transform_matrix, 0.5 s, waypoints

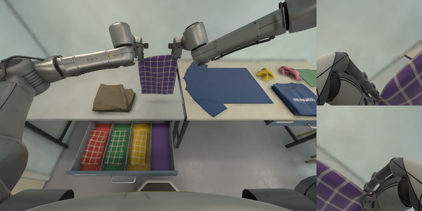R 759 -97 1198, 26 6 -96, 96 11 27, 0, tips 19 53 131, 27 66 137, 6 56 137, -11 51 132. L 759 98 1198, 26 -6 -96, -96 9 -27, 0, tips 17 -40 135, 25 -55 136, 6 -53 136, -11 -52 131. Base. Head 0 52. Camera 133 0 1552, 62 0 -79, 0 -100 0
right matrix: -0.119 0.958 0.261 0.759 0.992 0.106 0.063 -0.097 0.033 0.266 -0.963 1.198; gripper: 0.000; thumb: 0.019 0.053 0.131; index: 0.027 0.066 0.137; middle: 0.006 0.056 0.137; ring: -0.011 0.051 0.132
left matrix: -0.100 -0.960 0.263 0.759 -0.994 0.088 -0.057 0.098 0.031 -0.267 -0.963 1.198; gripper: 0.000; thumb: 0.017 -0.040 0.135; index: 0.025 -0.055 0.136; middle: 0.006 -0.053 0.136; ring: -0.011 -0.052 0.131
base: 0.000 0.000 0.000
head: -0.002 0.900

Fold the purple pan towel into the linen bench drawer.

right matrix: -0.120 0.955 0.271 0.818 0.992 0.105 0.067 -0.096 0.035 0.277 -0.960 1.182; thumb: 0.020 0.061 0.127; index: 0.026 0.061 0.135; middle: 0.006 0.047 0.133
left matrix: -0.097 -0.957 0.275 0.821 -0.995 0.085 -0.057 0.098 0.031 -0.279 -0.960 1.184; thumb: 0.019 -0.062 0.127; index: 0.022 -0.042 0.131; middle: 0.006 -0.046 0.132
head: -0.007 0.902
